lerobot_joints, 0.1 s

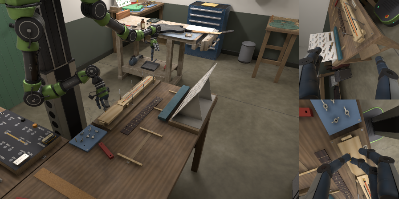R joints -48 -18 130 -35 -92 -123, 317 -53 988, 0 0 -100, -96 29 1, 8, tips 0 -5 144, 12 31 147, -12 8 144. L joints 80 46 46 7 -112 -127, 262 714 1049, 47 -71 -52, -47 30 -83, 126, tips 0 75 145, 12 -74 147, -12 -74 147. Torso joints 744. Base. Camera 1050 -846 1787, -38 73 -57, 88 48 2
{"right_j1.pos": -47.6, "right_j2.pos": -18.0, "right_j3.pos": 130.1, "right_j4.pos": -35.1, "right_j5.pos": -91.7, "right_j6.pos": -123.4, "right_grip.pos": 6, "right_thumb_x.pos": 0.0, "right_thumb_y.pos": -5.0, "right_thumb_z.pos": 143.8, "right_index_x.pos": 11.5, "right_index_y.pos": 31.3, "right_index_z.pos": 146.6, "right_middle_x.pos": -11.5, "right_middle_y.pos": 8.2, "right_middle_z.pos": 144.2, "left_j1.pos": 80.1, "left_j2.pos": 46.0, "left_j3.pos": 45.7, "left_j4.pos": 7.1, "left_j5.pos": -111.6, "left_j6.pos": -126.6, "left_grip.pos": 100, "left_thumb_x.pos": 0.0, "left_thumb_y.pos": 75.2, "left_thumb_z.pos": 145.4, "left_index_x.pos": 11.5, "left_index_y.pos": -74.1, "left_index_z.pos": 146.5, "left_middle_x.pos": -11.5, "left_middle_y.pos": -74.1, "left_middle_z.pos": 146.5, "t1.pos": 743.7, "forward.pos": 0.0, "left.pos": 0.0, "turn_left.pos": 0.0}

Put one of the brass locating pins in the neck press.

{"right_j1.pos": -51.1, "right_j2.pos": -16.3, "right_j3.pos": 128.8, "right_j4.pos": -32.6, "right_j5.pos": -88.7, "right_j6.pos": -128.6, "right_grip.pos": 0, "right_thumb_x.pos": 0.0, "right_thumb_y.pos": -0.4, "right_thumb_z.pos": 141.7, "right_index_x.pos": 11.5, "right_index_y.pos": 31.5, "right_index_z.pos": 146.6, "right_middle_x.pos": -11.5, "right_middle_y.pos": 2.5, "right_middle_z.pos": 141.8, "left_j1.pos": 80.1, "left_j2.pos": 46.1, "left_j3.pos": 45.7, "left_j4.pos": 7.1, "left_j5.pos": -111.6, "left_j6.pos": -126.6, "left_grip.pos": 100, "left_thumb_x.pos": 0.0, "left_thumb_y.pos": 75.2, "left_thumb_z.pos": 145.4, "left_index_x.pos": 11.5, "left_index_y.pos": -74.1, "left_index_z.pos": 146.5, "left_middle_x.pos": -11.5, "left_middle_y.pos": -74.1, "left_middle_z.pos": 146.5, "t1.pos": 743.7, "forward.pos": 0.1, "left.pos": 0.2, "turn_left.pos": 0.0}
